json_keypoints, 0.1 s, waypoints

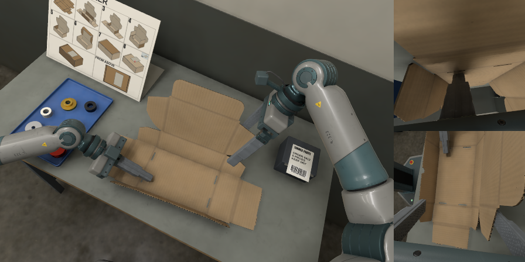R 614 -288 207, -23 33 -92, 94 -18 -30, 128. L 522 -56 19, -9 -86 -50, 99 -11 0, 0. Camera 266 -156 806, 51 -2 -86, 20 -97 14
{"right": {"points": [640.8, -326.9, 316.7, 544.2, -274.5, 228.5, 683.1, -300.9, 184.8]}, "left": {"points": [532.8, 47.7, 79.2, 531.6, -56.6, 18.9, 511.7, -54.4, 18.9]}}

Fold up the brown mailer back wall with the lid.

{"right": {"points": [609.1, -323.8, 313.2, 517.4, -276.8, 218.0, 657.1, -298.1, 184.0]}, "left": {"points": [531.3, 46.0, 65.0, 529.5, -55.5, 0.3, 509.5, -53.3, 0.6]}}
